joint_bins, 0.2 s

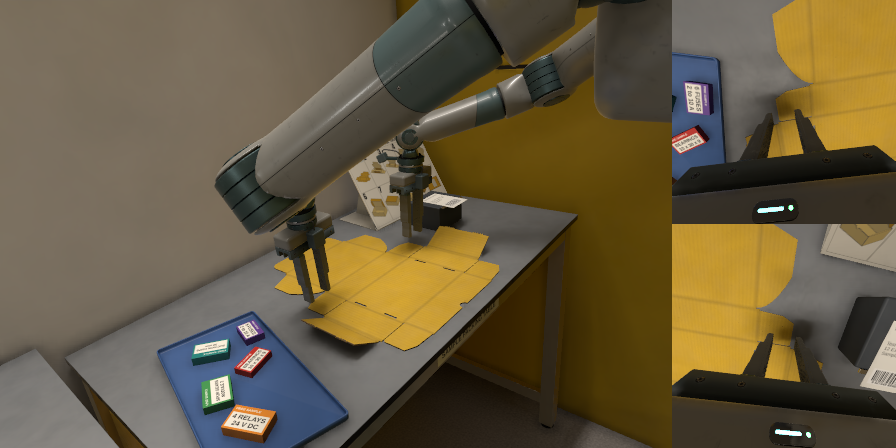R joints 56 21 -78 62 65 -73 34, 676 -150 53, -1 6 -100, 12 -99 -6, 40. L joints 51 32 -75 77 62 -73 50, 631 218 53, 1 -7 -100, 12 -99 7, 40. Torso joints 925. Base. Camera -135 725 584, 74 -56 -38, -64 -76 -12

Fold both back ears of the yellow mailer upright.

124 122 128 114 127 136 120 79 124 122 127 115 126 135 123 80 128 128 128 128
